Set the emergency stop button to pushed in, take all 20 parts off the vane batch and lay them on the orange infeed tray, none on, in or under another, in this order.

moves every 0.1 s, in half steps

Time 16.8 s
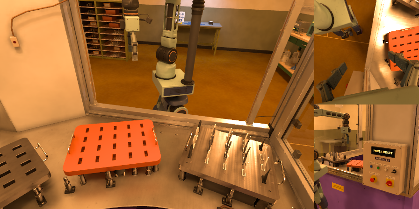C532 R470567465500600499526500403138e521495537

R500500500500500500460
R487504498500500500460
R468512494500500500460
R442520490499500501460
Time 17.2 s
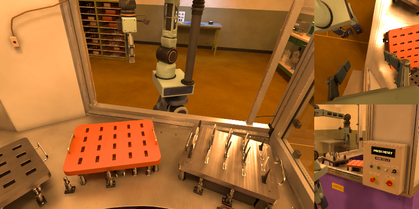C532 R465569464500600499526499403111e519495536

R421528488497500503460
R410536496496500501460
R408542508494500503460
R415546531491500505460
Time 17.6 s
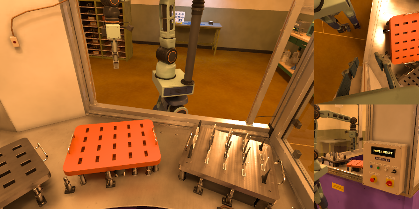C532 R448576464499600497526497404060e510495528

R429548553490500507460
R451546574488500508460
R469542588488500508469
R486536594490500507500
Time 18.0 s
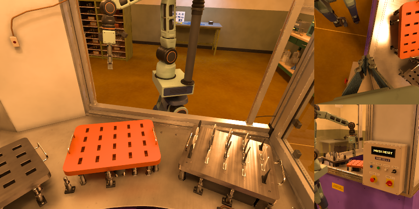C532 R436587481494599488527490404000e512495532

R495534596490500507500
R498536599490500507500
R499534600490500507500
R493534596490500507500
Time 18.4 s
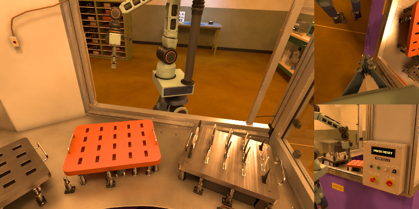C532 R435594501490598480527484405000e521495539

R484538593488500508500
R470540589485500508500
R455540581485500508500
R440540571484500509500
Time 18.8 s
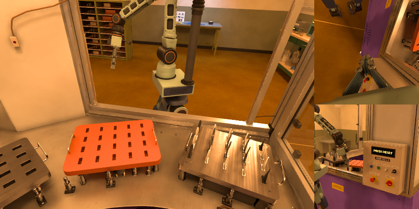C532 R427604522484593468528473408000e517495539

R426540559483500510500
R413538547482500513500
R405536535481500515500
R402534526480500513500
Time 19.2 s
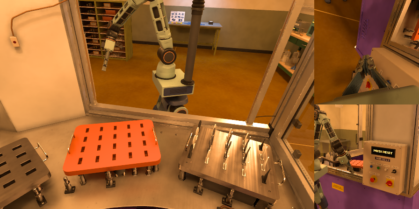C532 R411611531477587456531464412000e492498533

R401534522480502513500
R400532518481502512500
R402532514482500513500
R408530500482500513500
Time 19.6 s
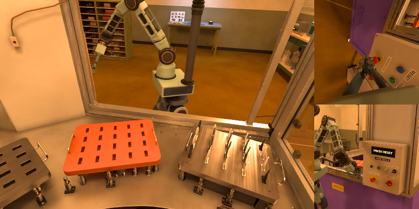C532 R387620537469576443534453419000e466509536

R417524480483500510500
R441514467488500508500
R468506464
R489498473e498502486
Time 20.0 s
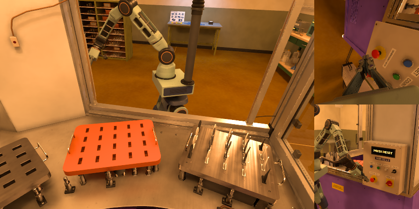C532 R376623531467571438536449422000e456517538

R498498486
R500500494499500501500
hold
hold
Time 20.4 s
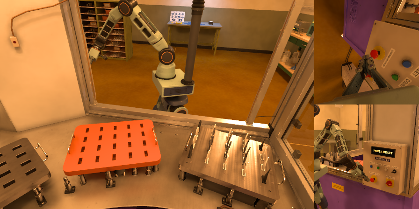C532 R376623530466570438536449422000e456517537

R502500496
R502502493
R503504492
R505506490
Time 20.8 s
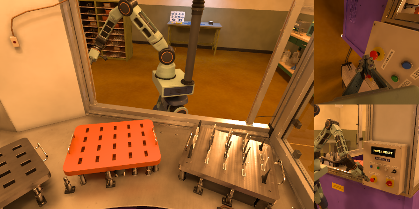C532 R376623529466570437537449422000e457517537

R505506490
R505504490
R505504490
R505504490
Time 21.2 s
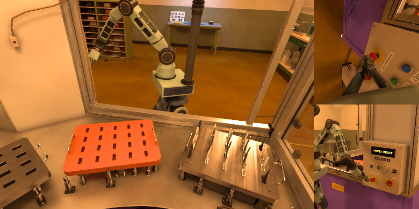C532 R377624527466570438537449422000e457516536

R502504490
R501502489
R501502489
R499500490
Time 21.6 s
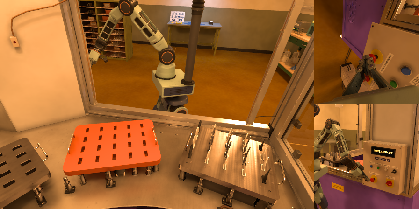C532 R378625524466570437537449422000e457516535

R498500489
R498500489
R498500489
R498500489
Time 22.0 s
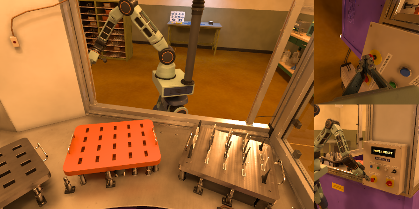C532 R377625522466570438537449422000e458516534

R498500489
R498500489
R499500490
R498500489
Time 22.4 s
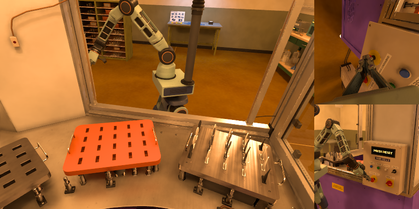C532 R377625520466571438536449422000e458516533

R498500483
R497500481
R495500477
R497500479
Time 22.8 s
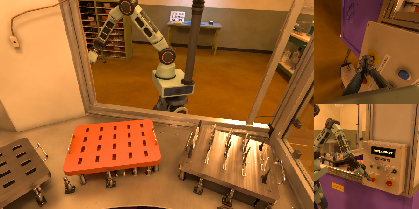C532 R376625518466571438536449422000e458515533

R497500481
R497500476
R496500471
R496500469
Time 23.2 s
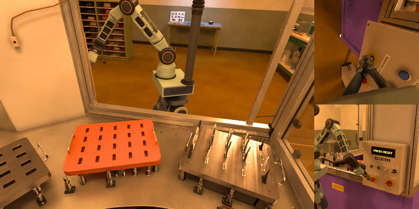C532 R376625518465571439535449421000e458515532

R500500497500498500500
hold
hold
hold
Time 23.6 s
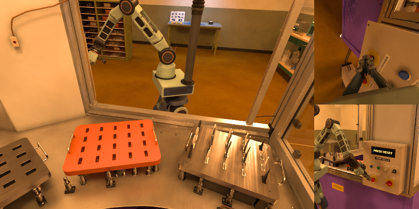C532 R376625518466571439536450421000e459515532

hold
hold
R503500516497498500500
R509500540
R528498566500500500500
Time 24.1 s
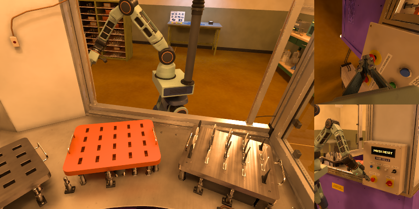C532 R377625522466571438536449422000e458516535

R552494572
R579484542504500499500
R597480509506500497530
R605478488506500497500
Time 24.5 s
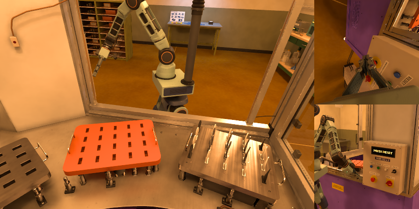C532 R393622532466572440535451421000e468509538

R607478484506500495500
R606478480507500493500
R603476471509500495500
R598474457510500493500
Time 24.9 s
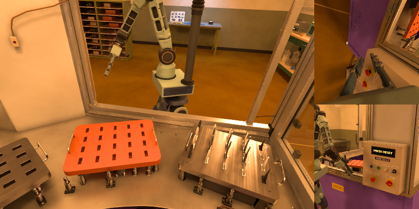C532 R419616526467577445533455417030e491498537

R591474442512500492500
R571474427516502491500
R555472412517502490500
R534472404519502488500
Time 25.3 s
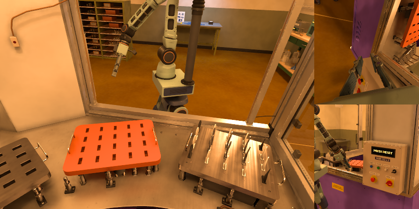C532 R433611511470584454529462412030e520495538

R518476400520502490500
R508476396519504491500
R505476395517504490500
R504476397517504490500
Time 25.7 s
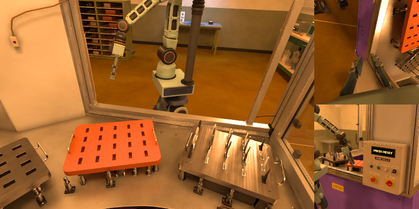C532 R435604486477592470525476406030e523495536

R504476397519504491500
R511476399519504491500
R519474399520504490500
R530476411520506490500
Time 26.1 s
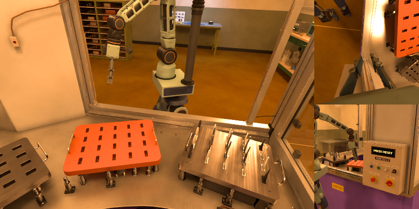C532 R439599463484598486521489403030e511495529

R538478423519506491500
R535484449516504494500
R527490473510502496500
R515496489503500497500
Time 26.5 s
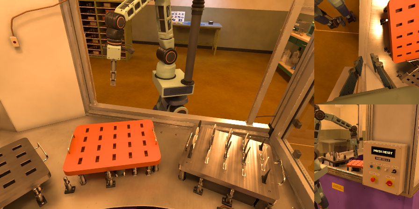C532 R445596453487599497518499402030e503496523

hold
hold
hold
hold
B499502506
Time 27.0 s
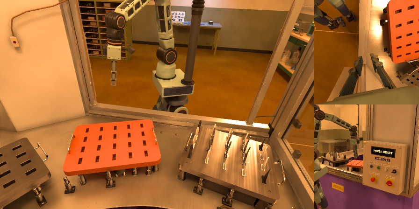C532 R446596453488599496518499402030e503496523

B498506518
B497511532
R503500497 B496515544
B494519554
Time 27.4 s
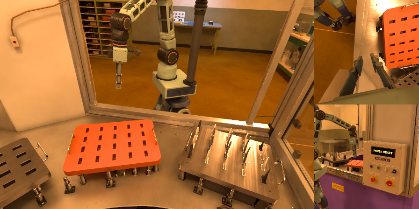C532 R456596443488599495527498404030e506496518

B493522563
B492523569
B492524573
B491525575
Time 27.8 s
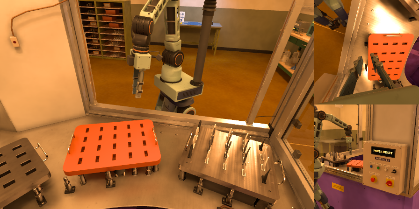C532 R483596422490599493546499411030e517496506

B491525574
B492524571
B493522564
B494519557
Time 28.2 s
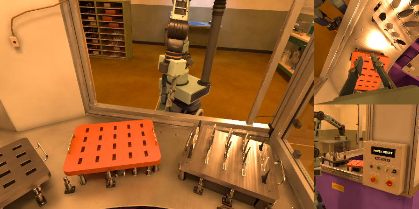C532 R511596408491599491562499422030e530496496

B495516548
B496512536
B497508524
B499503511
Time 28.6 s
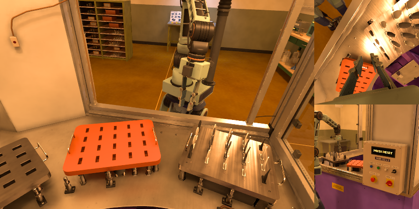C532 R533596402492599490573499431030e538496492

hold
hold
hold
hold
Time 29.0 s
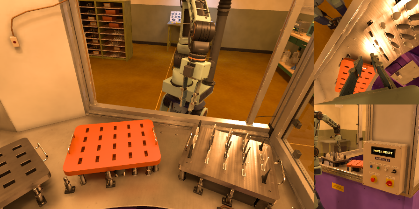C532 R534596402493599490573498432030e538496492

R515510502500498500500
R534520504501496501500
R553532508501492501500
R566542507500490500500
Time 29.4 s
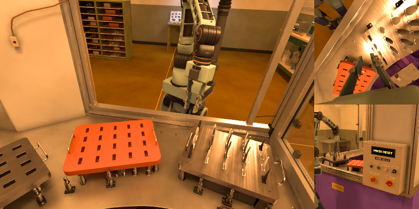C532 R540600403492599490575499434030e538496491

R563550510501492501500
R552548507501494501500
R534540504501494499500
R515526502
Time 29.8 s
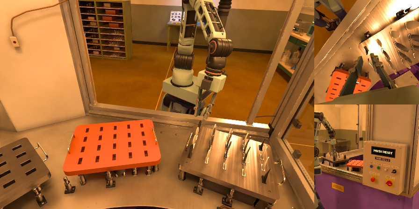C532 R552610405492599491579501438030e539498486

R504512502
hold
hold
R500500500
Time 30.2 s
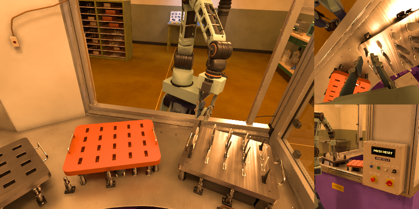C532 R552612405493599491579500438030e539498485

R500504500
R499520499
R499536499
R500538500
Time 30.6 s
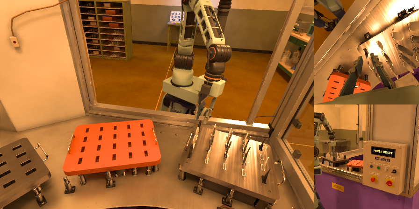C532 R552615405493599491579500438030e538499483

R499530501
R499514501
R500504500
hold
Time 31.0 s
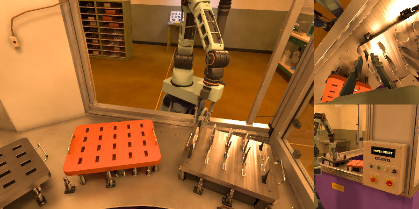C532 R552620405493599491579500438030e538499480

R500500500499500501470
hold
hold
hold
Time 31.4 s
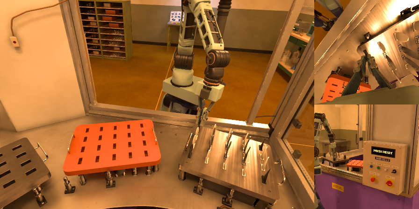C532 R552620405492599490579500438005e538499481

hold
hold
hold
hold
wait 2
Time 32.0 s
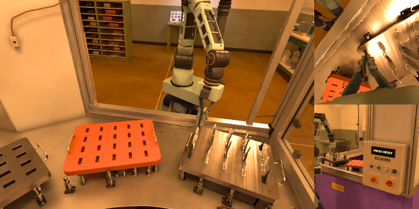C532 R552620405492599490579500438005e538499481

R500478500
R499454499
R490428501
R476418500500498500500
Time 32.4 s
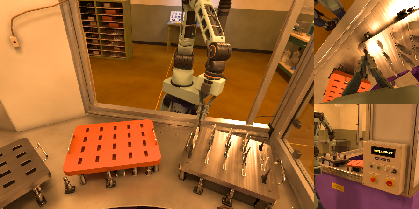C532 R551611405492599490579500439005e539498486

R445436499501492499500
R415466496501488499500
R398490492500488500500
R395500495501488501500
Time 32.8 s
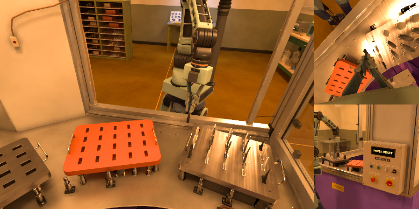C532 R535602404494599490583499445005e538496492

R397502496501486501500
R393502495500486500500
R393502495499486501500
R394502496499486501500
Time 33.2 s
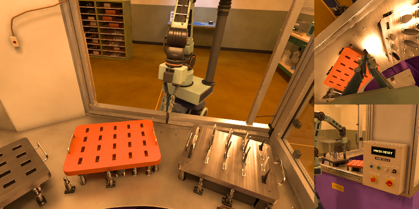C532 R511602403495599489589499454005e532497489

R395500495499486501500
R395502495501486501500
R395502495501488501500
R395502495499488501500
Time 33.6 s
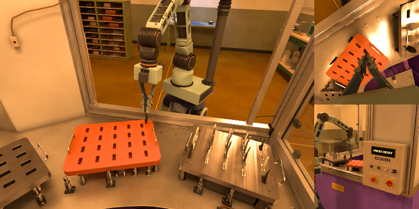C532 R488602402496599489593500463005e523500484

R395502495499486501500
R395502495499486501500
R395502495499486501500
R395502495499488501500
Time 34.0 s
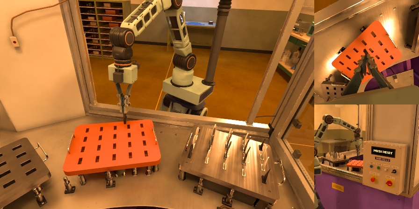C532 R465603401498599488597499474005e511505480

R394500496501488501500
R393502495501486501500
R394506494499486501500
R398512495499486501500
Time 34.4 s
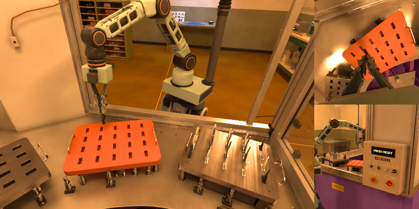C532 R444603400499599489598499483005e497515474

R408522494499488501500
R424534494499492501500
R455536498500494503500
R482530501e483516502
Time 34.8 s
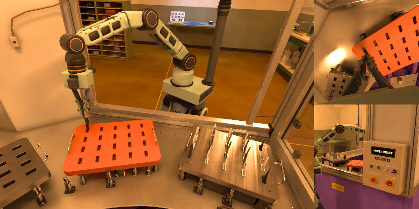C532 R425610399500599488600499491005e486526470

R497516500e491504505
Re499500501
hold
R500498500
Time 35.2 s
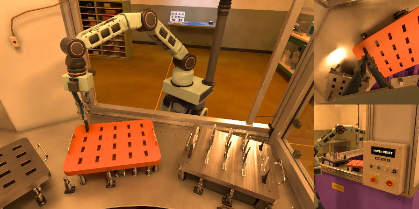C532 R424612399499599488600500491005e485527470

hold
hold
R499500501
R497502503
R496504501500502500500
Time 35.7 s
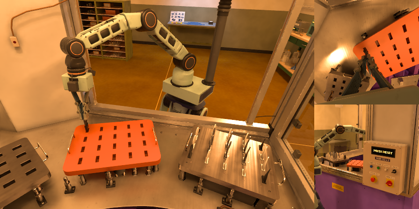C532 R424613399499599488600500491005e484527470

R497508500
R500510500
R501512501
R499510501
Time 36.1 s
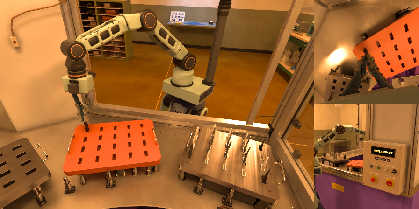C532 R423615399499599488600500491005e484528470

R499510501
R500512500
R500512500
R500512500
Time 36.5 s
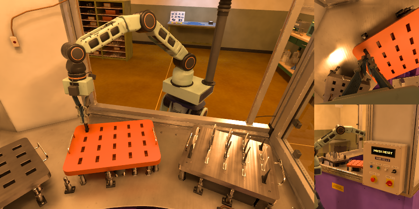C532 R423617399499599488600500491005e484528470

R500510500
R501510501
R501510501
R500508500
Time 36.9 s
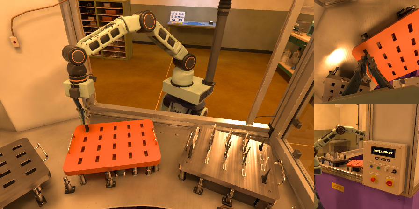C532 R423620399499599488600500491005e483529470

R499506499500500500524
hold
hold
hold
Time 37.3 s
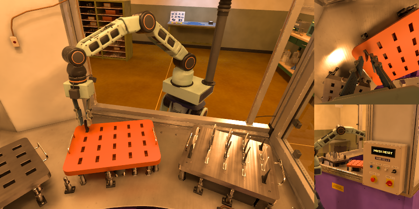C532 R423620399499599488600500491031e483529470

hold
hold
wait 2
R501478501
R508456500
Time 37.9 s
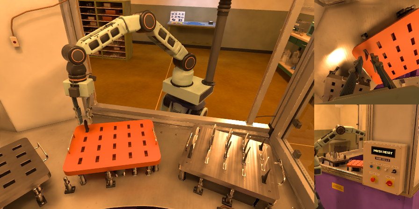C532 R423617399498599488600500491030e483528470

R531442499500504500500
R558444496499508499500
R585464496497510500500
R601486495499512501500
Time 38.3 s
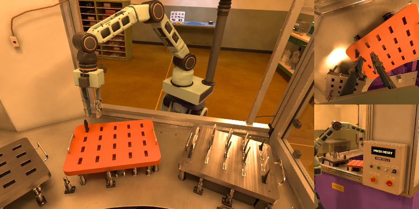C532 R435608399498599487599500485030e492518473

R606498495500514500500
R605500494500514500500
R604500495500514500500
R604500495499514499500
